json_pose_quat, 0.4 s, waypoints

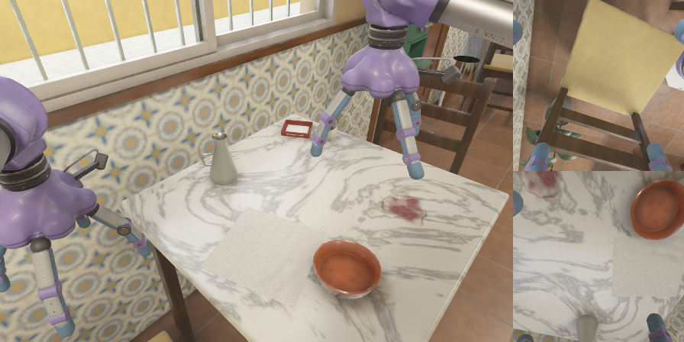R 487 -554 998, 0 0 -100, 51 86 0, 195, tips 0 -109 179, 140 0 163, 0 109 179, -140 0 163. L 735 -44 895, 0 0 -100, -51 -86 0, 195, tips 0 110 179, 110 0 179, 0 -110 179, -110 0 179. Camera 269 5 1326, 56 -60 -58, -74 -67 -3
{"right": {"position": [0.487, -0.554, 0.998], "rotation": [0.000, 0.265, 0.964, 0.000], "gripper": 0.195, "thumb": [0.000, -0.109, 0.179], "index": [0.140, 0.000, 0.163], "middle": [0.000, 0.109, 0.179], "ring": [-0.140, 0.000, 0.163]}, "left": {"position": [0.735, -0.044, 0.895], "rotation": [0.000, -0.964, 0.265, 0.000], "gripper": 0.195, "thumb": [0.000, 0.110, 0.179], "index": [0.110, 0.000, 0.179], "middle": [0.000, -0.110, 0.179], "ring": [-0.110, 0.000, 0.179]}}

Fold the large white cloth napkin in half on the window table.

{"right": {"position": [0.500, -0.509, 0.971], "rotation": [0.001, 0.327, 0.945, 0.001], "gripper": 0.166, "thumb": [0.000, -0.094, 0.178], "index": [0.146, 0.000, 0.157], "middle": [0.000, 0.089, 0.178], "ring": [-0.146, 0.000, 0.157]}, "left": {"position": [0.744, -0.031, 0.905]}}
